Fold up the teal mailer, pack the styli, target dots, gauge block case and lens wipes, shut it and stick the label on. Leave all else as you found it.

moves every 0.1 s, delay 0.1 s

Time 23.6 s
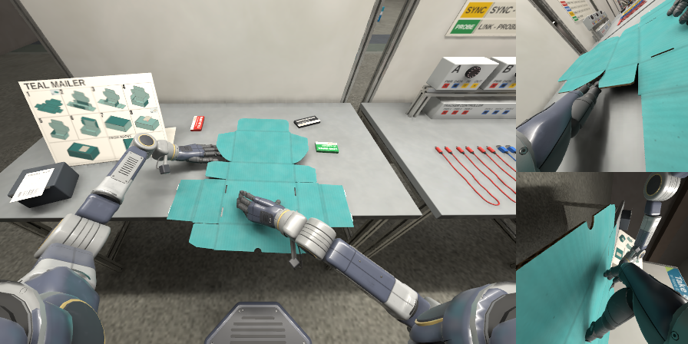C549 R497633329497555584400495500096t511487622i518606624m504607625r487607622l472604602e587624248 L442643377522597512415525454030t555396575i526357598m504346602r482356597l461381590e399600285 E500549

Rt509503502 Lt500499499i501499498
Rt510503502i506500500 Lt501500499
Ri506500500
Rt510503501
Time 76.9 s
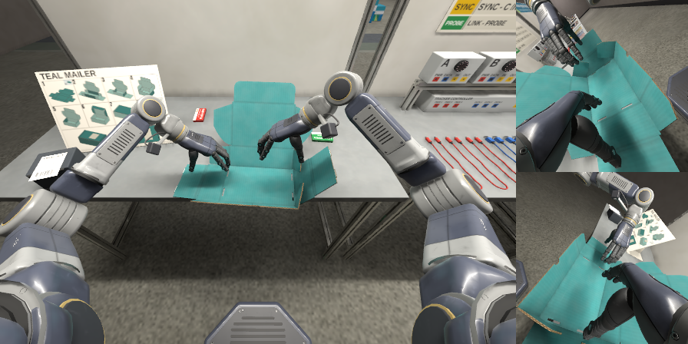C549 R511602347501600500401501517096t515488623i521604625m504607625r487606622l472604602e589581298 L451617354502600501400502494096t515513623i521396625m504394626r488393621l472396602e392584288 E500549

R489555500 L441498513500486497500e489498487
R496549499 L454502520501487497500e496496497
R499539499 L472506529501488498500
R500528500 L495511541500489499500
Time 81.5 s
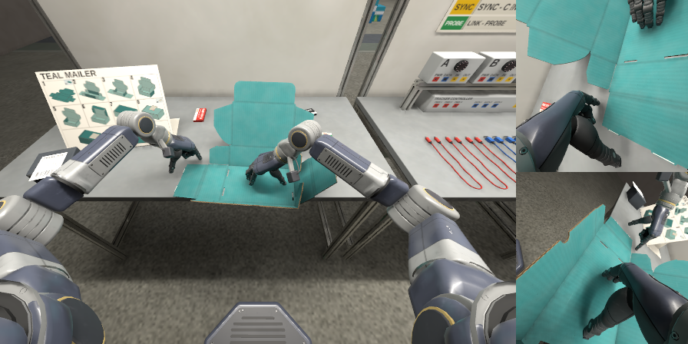C549 R503630348513599511401511513096t515488623i521604625m504606626r487606622l472604602e583592297 L428630369481598500430486430072t515512623i516394624m506456575r490460566l478461560e386582284 E500549

L499503487
L497500486
L496500485499500500500
Rm500498500 L495501485i501502501
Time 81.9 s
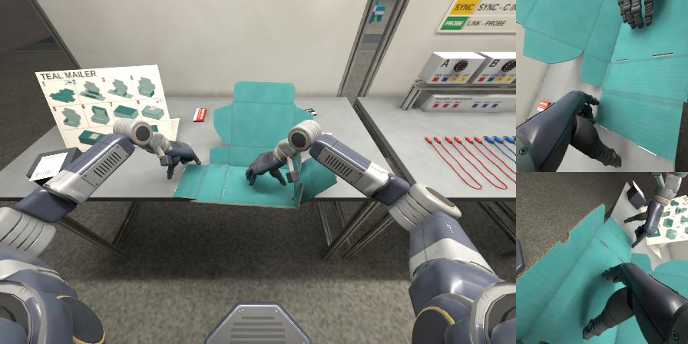C549 R503630348513599511402512513096t515488623i521604625m504605626r487606622l472604602e584591298 L427631364482598500430487430073t515512623i515392623m506456575r490460566l478461560e384584279 E500549

R502503499 L495501487i501503501
Rm501500500 L497500492i501504502
Li501505502
hold
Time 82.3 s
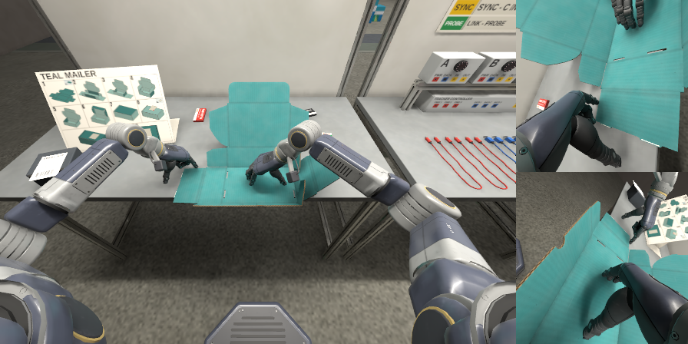C549 R503630348513599511402512513096t515488623i521604625m504605625r487606622l472604602e584591297 L425631360482598499430486430073t515512623i515392623m506456575r490460566l478461560e381585275 E500549

Li502506502
Rm500501501
hold
Rm500501501 Li501505502
Li501505502
Rm500502501
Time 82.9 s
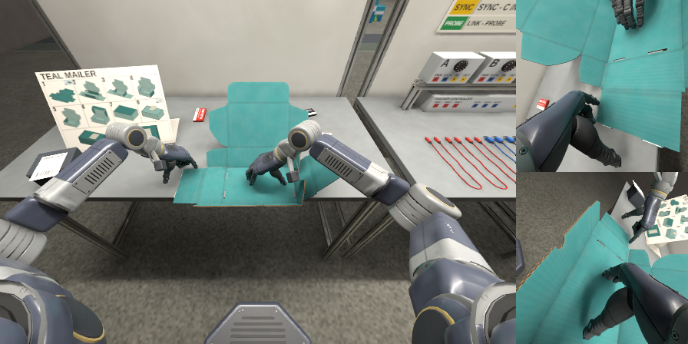C549 R503630348513599511402512513096t515488623i521604625m504605625r487606622l472604602e584591297 L425631360482598499430487430072t515512623i515394623m506456575r490460566l478461560e381585275 E500549

Li501505502
R502504499499500499500m500502500 L500500502500501500500
R503507500496499502500 L501497512500504500500
R504509501493497506500m500502500 L503495521499509498500
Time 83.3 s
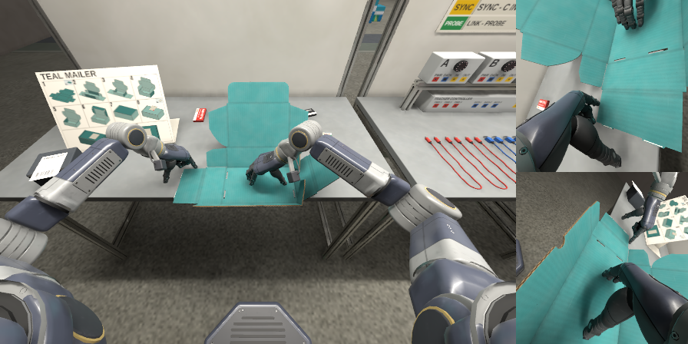C549 R504630348512599511401510513096t515488623i521604625m504605626r487606622l472604602e584591297 L425631361482598500429487431071t515512623i516396624m506456575r490460566l478461560e382585275 E500549

R505511501492497508500m500503500 L504496526499514494500i500501500
R505511500493498507500m501503500 L505499526498518491500i500497499
R503509499495498502500 L505500525498520490500i499495498
L508500522499518490500
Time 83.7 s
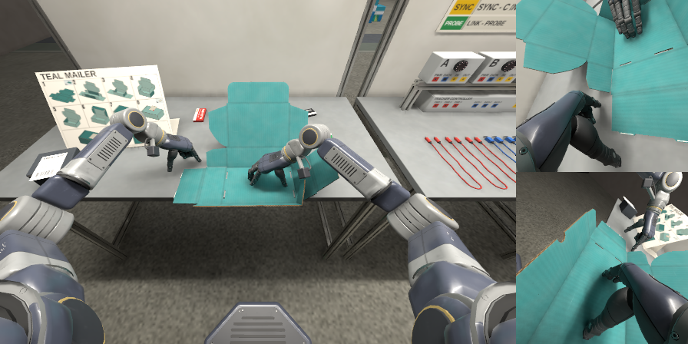C549 R505632349498600502400497509096t515488623i521604625m504607625r487606622l472604602e584596294 L427630372492600500414493450070t515512623i516399625m506456575r490460566l478461560e388584286 E500549

Rm501501501 L515499512500511494500
L522498503e509497510
L525497498500499501500e503498504
Rt499501500 L522495494500500500500e500500499
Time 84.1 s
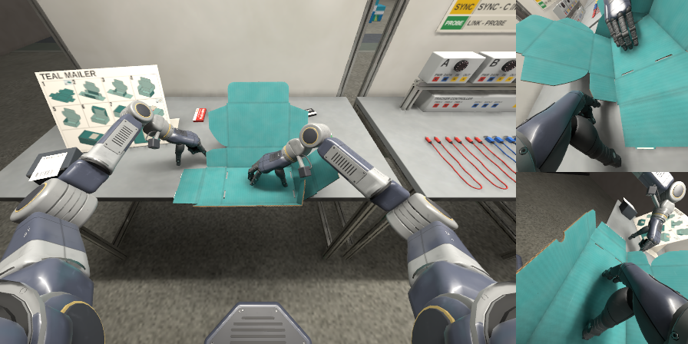C549 R505632349498600501400498509096t516487623i521604625m504607625r487606622l472604602e584596294 L435629377499600500408499462070t515512623i515399625m506456575r490460566l478461560e397582295 E500549

Rm502501501 L508492486502506495500i501495498
L497490479503511491500i501494498
L498492475503511490500i501493498
Rt498501500 L505495474503508492500
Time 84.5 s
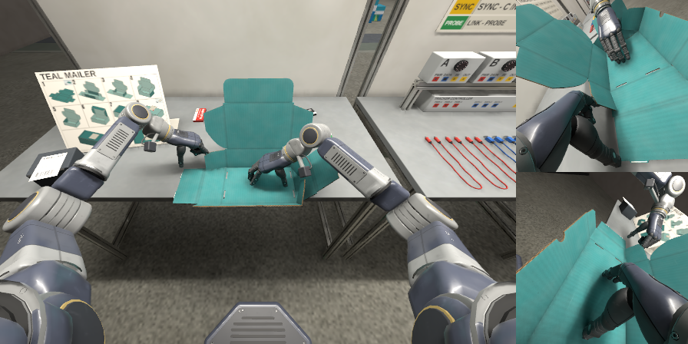C549 R505632349498600501400498509096t516487623i521604625m504607625r487606622l472604602e584596294 L439626370508600502404508472071t515512623i515396624m506456575r490460566l478461560e394585291 E500549

Rm501500501 L513497475501501496500i501496498
Rm501500502 L518498478500495499500e490510483
L522498481500493500500e492507485
L524498484500493500500i500499500e496507489
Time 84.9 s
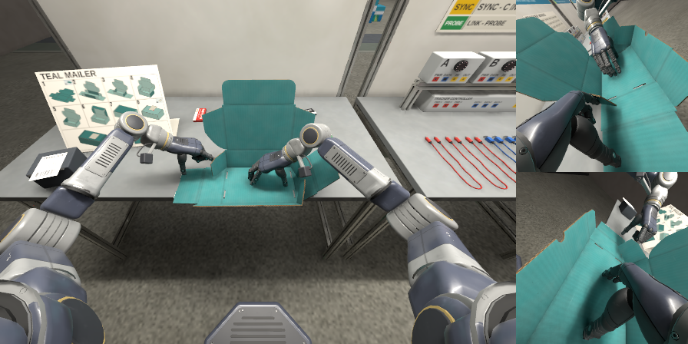C549 R505632349498600501400497509096t515487623i521604625m504607625r487606622l472604602e584596294 L445625360513599505405514471073t515512623i515393623m506456575r490460566l478461560e389591283 E500549

L526498487500493499500e499506494
Rt500501500 L527498490499493499500
L527500495499492500500i501499500
Rt500502500 L528503501500490500500
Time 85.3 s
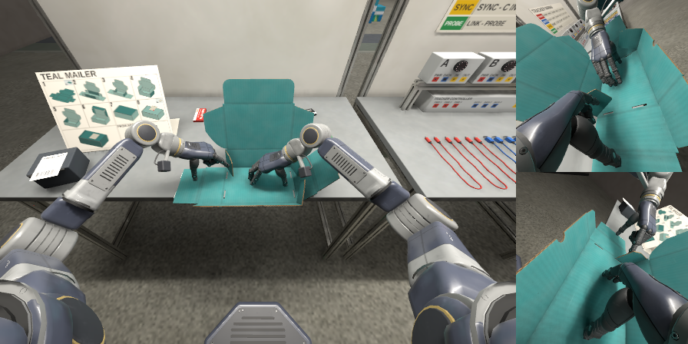C549 R505632349497600502400497509096t514488622i521604625m504607626r487606622l472604602e584596294 L456624356513599505409514460073t515512623i515393623m506456575r490460566l478461560e388593279 E500549

L527503506500488500500i501500500
Rt500503500 L523503507500488500500
Rt501503501 L512501505501493500500e502498505
Rt501503501m502499500 Li500499499e499497502
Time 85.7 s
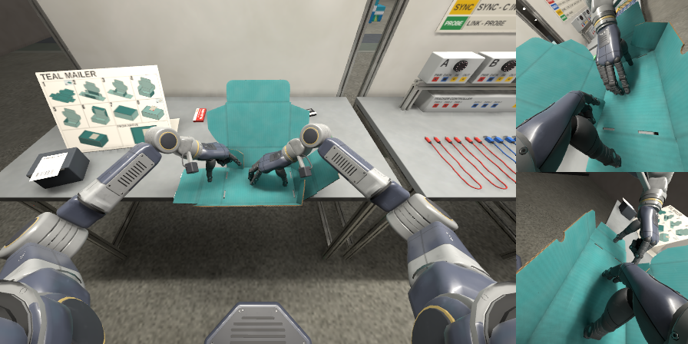C549 R505632349497600502400497509096t515489622i521604625m504607626r487606622l472604602e583596294 L467625358512599507417514446072t515512623i516394624m506456575r490460566l478461560e391594282 E500549

L499500500i499499499
L494500498500502500500i499500499
L477497494500511500500i499502500
Rm501498501 L461496494500518500500i500504501
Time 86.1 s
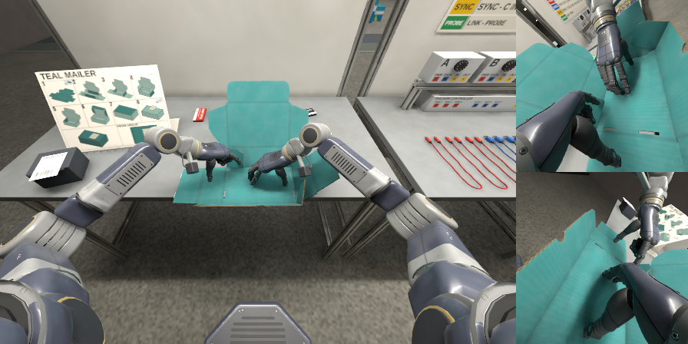C549 R505632349498600501400498509096t515489623i521604625m504607625r487606622l472604602e583596295 L465625357511599507415514449072t515512623i515394623m506456575r490460566l478461560e390593282 E500549

L456498501500517500500i500505502
L457499505500512499500i500501501e496492501
Rt501502500 L459499499499507500500i500498500
Rm501498502 L461497488i500496499
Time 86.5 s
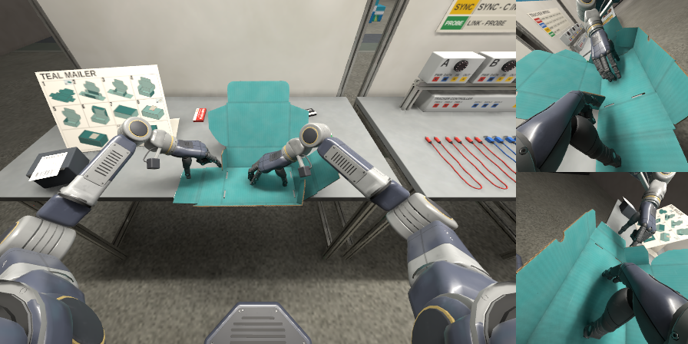C549 R505632349498600501400498509096t515490623i521604625m504607625r487606622l472604602e584596295 L446624357514599505406514468071t515512623i515397624m506456575r490460566l478461560e388592280 E500549

L464495477500499500500
Rt501502501 L468496468500498500500i500499500
L475499457500500500500e486508460
L483504449500506500500e489510458
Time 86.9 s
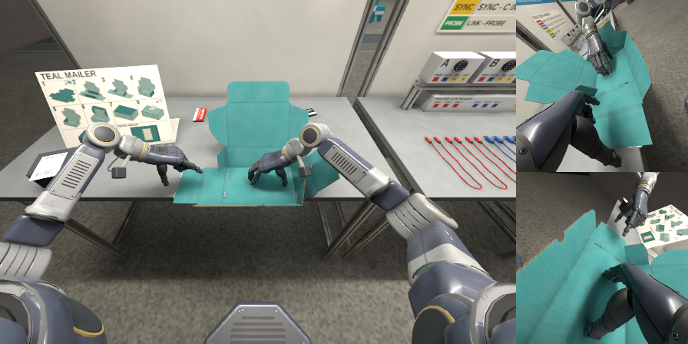C549 R505632349498600502400498509096t515490623i521604625m504607625r487606622l472604602e584596295 L431623346513599505407514467072t515512623i515394623m506456575r490460566l478461560e382594269 E500549

L492512444499514500500e495512463
L498515450499517500500
L500509472499511500500
L501503492
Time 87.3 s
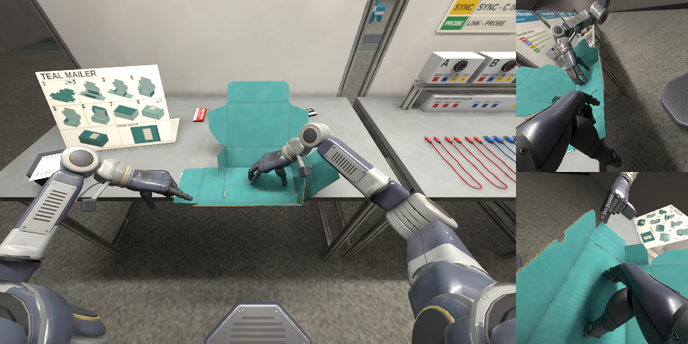C549 R505632350498600502400498509096t515490623i521604625m504606625r487606622l472604602e584596295 L428627325514599503402514485072t515512623i515395624m506456575r490460566l478461560e379599252 E500549

hold
hold
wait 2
L500500500
hold
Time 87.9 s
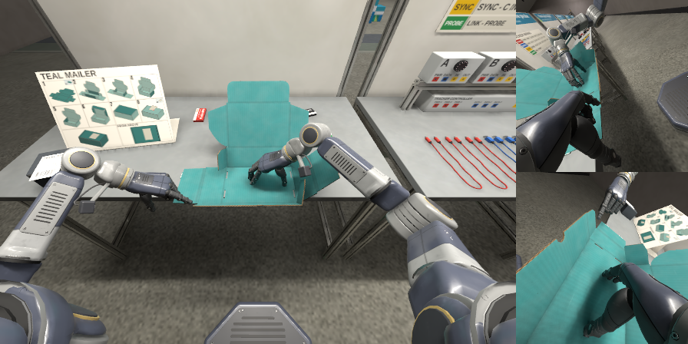C549 R505632349498600502400498509096t515491623i521604625m504607625r487606622l472604602e584596295 L428628324514599502402514486072t515512623i515395624m506456575r490460566l478461560e379599251 E500549

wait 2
L507508486500509500500
L516515475500518500500
Rt501501500 L526510483500513500500e504505504
Rm502498501 L529500498e503500511
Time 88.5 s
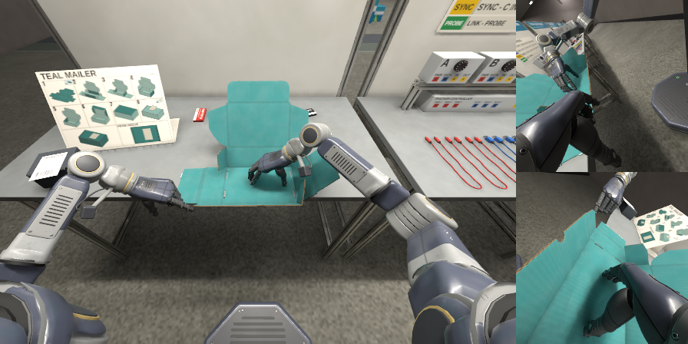C549 R505632349498600502400498509096t515491623i521604625m504607625r487606622l472604602e584596295 L431631319514599500401514499072t515512623i515395624m506456575r490460566l478461560e381601250 E500549

L516492510500501500500
L502488519
Rm501498501 L499488524
L503490526
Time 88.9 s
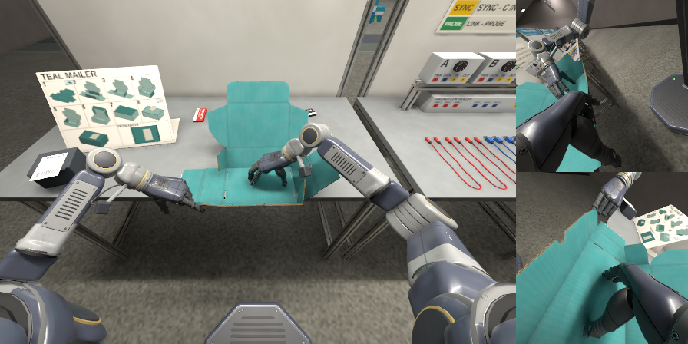C549 R505632350498600502400498509096t516491623i521604625m504606625r487606622l472604602e584596295 L438629322514599499401514503072t515512623i515395624m506457574r490460566l478461560e381600257 E500549

L509493525
L514495524
L519496520e506492523
L524498516i499498499e507493521
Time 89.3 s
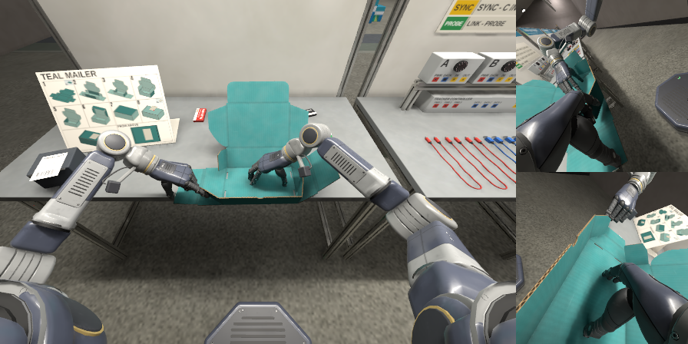C549 R505632349498600502400498509096t516490623i521604625m504606625r487606622l472604602e584596295 L441626333514599499401514504071t515512623i516396624m506456575r490460566l478461560e383596268 E500549

Rm500499501 L527498511
L527498508
L528499502i499497499
L528501496
